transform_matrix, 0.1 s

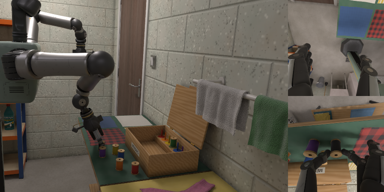R 418 -175 46, 43 0 -90, 0 100 0, 26, tips 0 -23 145, 23 85 141, 0 21 146, -23 87 141. L 374 422 342, 0 0 -100, 0 -100 0, 126, tips 0 76 145, 23 -74 147, 0 -74 147, -23 -74 147. Base. Camera 205 -1332 527, 34 92 -20, 94 -33 6
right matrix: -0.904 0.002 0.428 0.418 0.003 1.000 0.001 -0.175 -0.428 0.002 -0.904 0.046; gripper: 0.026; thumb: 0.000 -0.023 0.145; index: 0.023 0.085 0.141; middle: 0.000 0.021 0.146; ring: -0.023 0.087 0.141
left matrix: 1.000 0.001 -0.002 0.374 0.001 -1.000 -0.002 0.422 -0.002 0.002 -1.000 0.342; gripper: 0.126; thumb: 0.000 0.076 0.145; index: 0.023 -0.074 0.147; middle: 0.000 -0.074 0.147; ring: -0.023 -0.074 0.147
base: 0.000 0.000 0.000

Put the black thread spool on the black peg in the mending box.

right matrix: -0.903 0.003 0.429 0.418 0.003 1.000 0.001 -0.175 -0.429 0.002 -0.903 0.060; gripper: 0.012; thumb: 0.000 -0.015 0.143; index: 0.023 0.078 0.144; middle: 0.000 0.009 0.142; ring: -0.023 0.088 0.140
left matrix: 1.000 0.001 -0.001 0.374 0.001 -1.000 -0.001 0.422 -0.001 0.001 -1.000 0.342
